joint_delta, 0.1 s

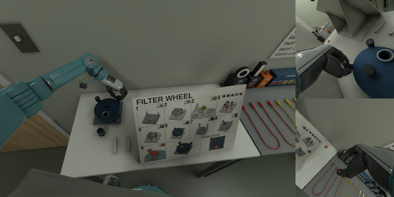R joints 40 57 5 99 71 -98 -11, 468 -438 343, 0 0 -100, 92 39 0, 34, tips 15 22 125, 24 72 125, 6 71 125. L joints 59 36 -62 56 101 -69 -81, 526 245 70, 0 0 -100, -7 100 0, 17, tips 16 -31 124, 24 -63 125, 6 -63 125. Torso joints 372. Base. Head 10 52. Camera 121 14 621, 60 11 -79, 18 -98 0

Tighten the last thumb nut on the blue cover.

Rt500500500i500500500m500500500 L499503500506499503507485t500496499i500502499m500502499 B500500500
